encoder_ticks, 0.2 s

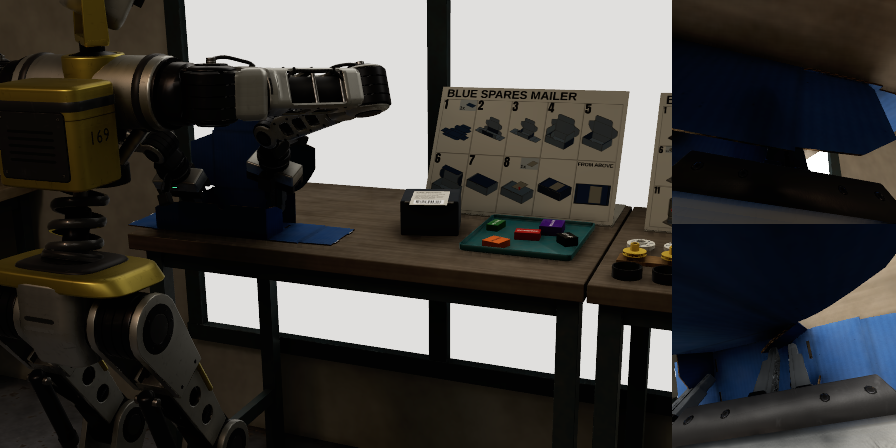R joints 86 35 -109 104 56 -50 86, 498 -77 50, 43 24 -87, 3 -97 -26, 13. L joints 83 33 -114 112 36 -68 -82, 469 106 26, 56 -1 -83, 1 100 0, 2. Torso joints 379. Base. Camera -1204 -1031 541, 87 41 -27, 42 -91 -3
3030,2446,808,3233,2690,1476,3025,13,2995,2422,756,3328,2461,1278,1114,2,379,0,0,2048

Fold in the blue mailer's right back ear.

3041,2442,822,3241,2678,1460,3040,14,2987,2419,751,3319,2457,1280,1117,0,379,0,0,2048
